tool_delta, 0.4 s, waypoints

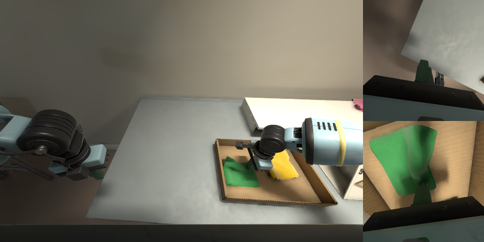R 305 554 256, 0 100 0, 5 0 100, 0. L -258 406 160, 0 100 0, 98 0 22, 0. Base. Head 0 46. Camera 577, 0 72 70, 100 0 0

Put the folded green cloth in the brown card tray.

R501516500500500500500 L500500500 B500500500
